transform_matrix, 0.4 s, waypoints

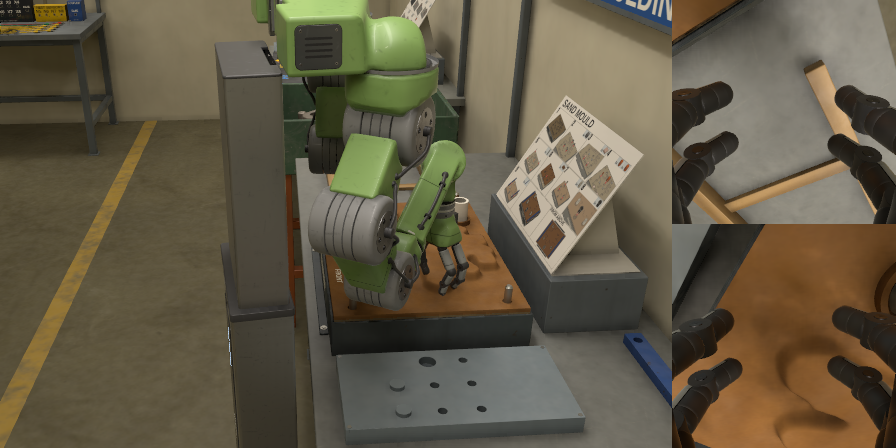R 245 18 142, -1 1 -100, -50 87 1, 60, tips 19 -38 146, 18 38 147, -18 38 147, -18 -38 146. L 201 600 189, 0 0 -100, -80 59 0, 63, tips 18 39 146, 18 -40 146, -18 -39 146, -18 39 147. Base. Camera -207 -1215 891, 18 88 -43, 98 -20 0
right matrix: -0.866 -0.499 -0.008 0.245 -0.499 0.866 0.007 0.018 0.003 0.010 -1.000 0.142; gripper: 0.060; thumb: 0.019 -0.038 0.146; index: 0.018 0.038 0.147; middle: -0.018 0.038 0.147; ring: -0.018 -0.038 0.146
left matrix: -0.595 -0.804 -0.001 0.201 -0.804 0.595 0.002 0.600 -0.001 0.002 -1.000 0.189; gripper: 0.063; thumb: 0.018 0.039 0.146; index: 0.018 -0.040 0.146; middle: -0.018 -0.039 0.146; ring: -0.018 0.039 0.147
base: 0.000 0.000 0.000

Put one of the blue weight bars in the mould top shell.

right matrix: -0.853 -0.523 -0.007 0.266 -0.523 0.853 0.005 0.004 0.004 0.008 -1.000 0.165; gripper: 0.050; thumb: 0.019 -0.033 0.146; index: 0.018 0.033 0.147; middle: -0.018 0.033 0.147; ring: -0.018 -0.033 0.146
left matrix: -0.594 -0.804 -0.001 0.201 -0.804 0.594 0.003 0.601 -0.002 0.002 -1.000 0.188; middle: -0.018 -0.040 0.147; ring: -0.018 0.040 0.147
